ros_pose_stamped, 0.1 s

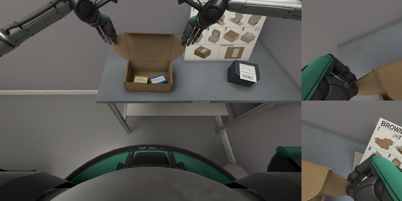R 587 -150 195, 3 23 -97, 98 -22 -2, 0, tips 14 41 123, 21 53 125, 4 55 125, -12 49 122, -27 51 109. L 601 168 194, 2 -23 -97, -99 -16 2, 0, tips 14 -40 124, 21 -52 126, 3 -54 125, -12 -48 122, -27 -50 109. Base. Head 0 57. Camera 91 0 515, 50 0 -87, 0 -100 0
right_pose: {position: {x: 0.5874, y: -0.1504, z: 0.1951}, orientation: {x: -0.776, y: -0.620, z: -0.087, w: 0.082}}
right_gripper: {position: 0.0000}
right_thumb: {thumb_x: 0.0141, thumb_y: 0.0413, thumb_z: 0.1233}
right_index: {index_x: 0.0209, index_y: 0.0534, index_z: 0.1252}
right_middle: {middle_x: 0.0040, middle_y: 0.0552, middle_z: 0.1253}
right_ring: {ring_x: -0.0122, ring_y: 0.0491, ring_z: 0.1217}
right_little: {little_x: -0.0273, little_y: 0.0507, little_z: 0.1094}
left_pose: {position: {x: 0.6008, y: 0.1682, z: 0.1944}, orientation: {x: 0.758, y: -0.643, z: 0.080, w: 0.082}}
left_gripper: {position: 0.0000}
left_thumb: {thumb_x: 0.0142, thumb_y: -0.0400, thumb_z: 0.1236}
left_index: {index_x: 0.0210, index_y: -0.0520, index_z: 0.1255}
left_middle: {middle_x: 0.0035, middle_y: -0.0543, middle_z: 0.1252}
left_ring: {ring_x: -0.0123, ring_y: -0.0476, ring_z: 0.1220}
left_little: {little_x: -0.0274, little_y: -0.0496, little_z: 0.1088}
base: {forward: 0.0000, left: 0.0000, turn_left: 0.000}
head: {pan: 0.001, tilt: 0.999}

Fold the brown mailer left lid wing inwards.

right_pose: {position: {x: 0.5797, y: -0.1450, z: 0.1957}, orientation: {x: -0.819, y: -0.559, z: -0.091, w: 0.092}}
right_thumb: {thumb_x: 0.0166, thumb_y: 0.0583, thumb_z: 0.1164}
right_index: {index_x: 0.0201, index_y: 0.0424, index_z: 0.1206}
right_middle: {middle_x: 0.0044, middle_y: 0.0493, middle_z: 0.1229}
right_ring: {ring_x: -0.0122, ring_y: 0.0498, ring_z: 0.1217}
right_little: {little_x: -0.0270, little_y: 0.0515, little_z: 0.1094}
left_pose: {position: {x: 0.5922, y: 0.1635, z: 0.1949}, orientation: {x: 0.806, y: -0.579, z: 0.083, w: 0.090}}
left_thumb: {thumb_x: 0.0171, thumb_y: -0.0577, thumb_z: 0.1165}
left_index: {index_x: 0.0201, index_y: -0.0410, index_z: 0.1212}
left_middle: {middle_x: 0.0040, middle_y: -0.0487, middle_z: 0.1228}
left_ring: {ring_x: -0.0123, ring_y: -0.0483, ring_z: 0.1220}
left_little: {little_x: -0.0272, little_y: -0.0503, little_z: 0.1087}
